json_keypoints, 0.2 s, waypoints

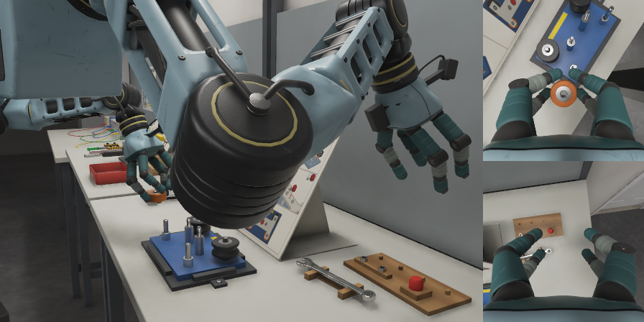R 403 -426 226, 42 -20 -88, -42 -91 0, 59, tips 19 -38 131, 19 38 131, -19 38 131, -19 -38 131. L 299 95 116, 12 -47 -88, -97 -24 0, 7, tips 19 15 128, 19 -9 126, -19 -26 131, -19 27 131. Base. Camera -180 -676 353, 67 72 -19, 73 -68 0
{"right": {"points": [352.0, -402.1, 331.7, 419.5, -390.1, 225.5, 386.5, -461.9, 225.9], "thumb": [18.8, -37.7, 131.0], "index": [18.6, 37.5, 130.8], "middle": [-18.6, 38.2, 131.2], "ring": [-18.6, -38.3, 131.0]}, "left": {"points": [285.4, 151.3, 221.4, 286.0, 92.1, 116.1, 312.7, 98.7, 116.1], "thumb": [18.6, 14.5, 127.9], "index": [18.6, -9.2, 126.5], "middle": [-18.6, -26.5, 131.3], "ring": [-18.6, 27.2, 131.2]}, "base": [0.0, 0.0, 0.000]}

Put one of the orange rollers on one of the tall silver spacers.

{"right": {"points": [352.2, -402.7, 331.1, 419.7, -390.4, 225.0, 386.7, -462.5, 225.3], "thumb": [18.7, -37.9, 131.0], "index": [18.6, 37.6, 130.9], "middle": [-18.6, 37.9, 131.2], "ring": [-18.6, -38.1, 131.0]}, "left": {"points": [283.6, 106.2, 221.8, 271.8, 47.4, 117.0, 299.1, 48.2, 117.0], "thumb": [18.6, 15.1, 128.0], "index": [18.6, -9.1, 126.5], "middle": [-18.6, -7.4, 125.0], "ring": [-18.6, 8.1, 125.6]}}
